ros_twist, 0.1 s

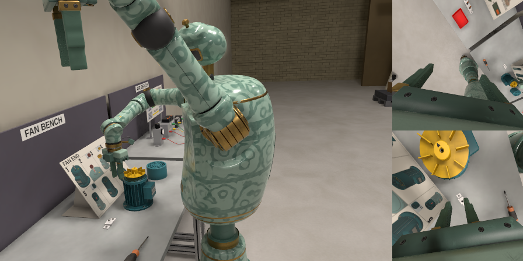R 401 -269 194, 0 0 -100, -76 65 0, 29. L 338 510 718, 0 0 -100, 33 -94 0, 110. Base. Camera 226 1000 732, -14 -95 -28, -99 16 -5

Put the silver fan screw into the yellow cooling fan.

right_twist: {linear: {x: 0.100, y: 0.123, z: -0.167}, angular: {x: -0.01, y: 0.00, z: 0.58}}
right_gripper: {position: 0.029}
left_twist: {linear: {x: 0.000, y: 0.000, z: 0.000}, angular: {x: 0.00, y: 0.00, z: 0.00}}
left_gripper: {position: 0.110}
cmd_vel: {linear: {x: 0.000, y: 0.000}, angular: {z: 0.00}}
